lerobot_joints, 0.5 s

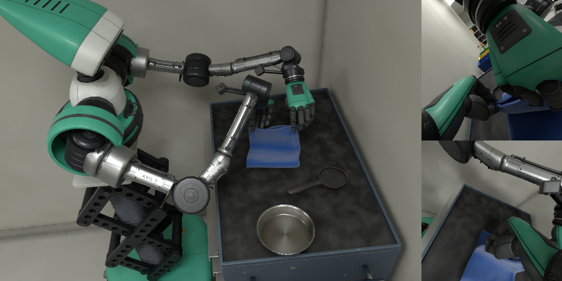R joints 64 23 -45 93 75 -94 -17, 472 -23 101, -12 -11 -99, 27 95 -14, 0, tips 15 37 126, 22 49 125, 4 52 126, -13 47 121, -28 49 109. L joints 72 -1 -29 44 75 -83 -62, 598 -60 102, 0 -27 -96, -2 96 -27, 0, tips 15 -34 125, 21 -50 126, 4 -49 125, -12 -47 121, -27 -49 110. Torso joints 312. Camera 398 -898 889, -6 72 -69, 99 -4 -13
{"right_j1.pos": 63.6, "right_j2.pos": 23.0, "right_j3.pos": -44.9, "right_j4.pos": 93.5, "right_j5.pos": 74.8, "right_j6.pos": -94.3, "right_j7.pos": -16.7, "right_grip.pos": 0, "right_thumb_x.pos": 14.6, "right_thumb_y.pos": 36.9, "right_thumb_z.pos": 125.8, "right_index_x.pos": 22.4, "right_index_y.pos": 49.1, "right_index_z.pos": 125.3, "right_middle_x.pos": 3.5, "right_middle_y.pos": 51.5, "right_middle_z.pos": 126.3, "right_ring_x.pos": -12.7, "right_ring_y.pos": 47.0, "right_ring_z.pos": 121.2, "right_little_x.pos": -28.0, "right_little_y.pos": 48.6, "right_little_z.pos": 109.4, "left_j1.pos": 71.5, "left_j2.pos": -1.3, "left_j3.pos": -29.3, "left_j4.pos": 44.1, "left_j5.pos": 75.4, "left_j6.pos": -83.5, "left_j7.pos": -61.9, "left_grip.pos": 0, "left_thumb_x.pos": 14.8, "left_thumb_y.pos": -34.4, "left_thumb_z.pos": 125.4, "left_index_x.pos": 21.5, "left_index_y.pos": -50.1, "left_index_z.pos": 125.5, "left_middle_x.pos": 3.8, "left_middle_y.pos": -49.2, "left_middle_z.pos": 125.3, "left_ring_x.pos": -12.4, "left_ring_y.pos": -47.0, "left_ring_z.pos": 121.4, "left_little_x.pos": -27.1, "left_little_y.pos": -48.8, "left_little_z.pos": 109.6, "t1.pos": 312.4}

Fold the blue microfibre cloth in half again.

{"right_j1.pos": 65.8, "right_j2.pos": 28.2, "right_j3.pos": -39.7, "right_j4.pos": 97.6, "right_j5.pos": 80.7, "right_j6.pos": -100.3, "right_j7.pos": -15.9, "right_grip.pos": 0, "right_thumb_x.pos": 16.8, "right_thumb_y.pos": 57.4, "right_thumb_z.pos": 118.8, "right_index_x.pos": 19.6, "right_index_y.pos": 39.2, "right_index_z.pos": 121.7, "right_middle_x.pos": 4.5, "right_middle_y.pos": 46.0, "right_middle_z.pos": 123.7, "right_ring_x.pos": -12.7, "right_ring_y.pos": 46.8, "right_ring_z.pos": 121.1, "right_little_x.pos": -28.0, "right_little_y.pos": 48.5, "right_little_z.pos": 109.4, "left_j1.pos": 78.4, "left_j2.pos": -2.5, "left_j3.pos": -39.0, "left_j4.pos": 42.9, "left_j5.pos": 83.7, "left_j6.pos": -79.7, "left_j7.pos": -55.9, "left_grip.pos": 0, "left_thumb_x.pos": 16.7, "left_thumb_y.pos": -54.2, "left_thumb_z.pos": 118.5, "left_index_x.pos": 20.0, "left_index_y.pos": -39.1, "left_index_z.pos": 121.8, "left_middle_x.pos": 4.4, "left_middle_y.pos": -44.6, "left_middle_z.pos": 122.8, "left_ring_x.pos": -12.4, "left_ring_y.pos": -46.8, "left_ring_z.pos": 121.1, "left_little_x.pos": -27.1, "left_little_y.pos": -48.7, "left_little_z.pos": 109.6, "t1.pos": 312.6}
